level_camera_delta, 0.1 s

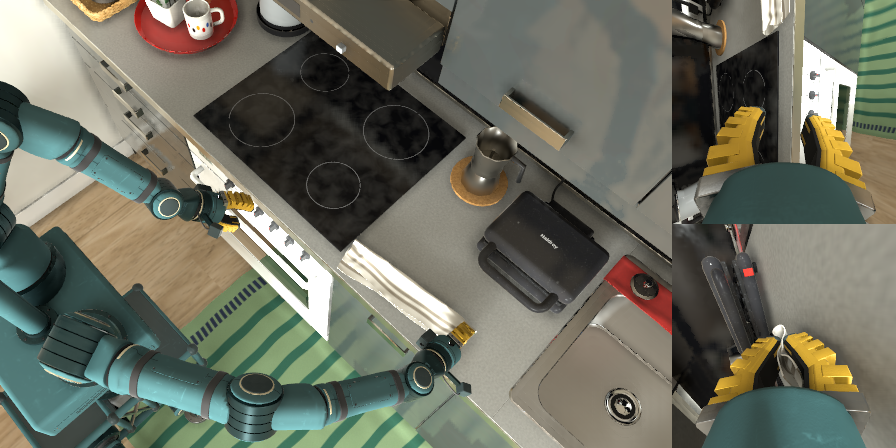R 328 1291 376, 68 38 63, -27 92 -27, 0. L -177 1202 625, 72 67 18, -57 73 -38, 42. Camera 2226, 3 89 45, 100 -3 0

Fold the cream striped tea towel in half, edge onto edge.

R500500500500500500501 L543508492486495506513
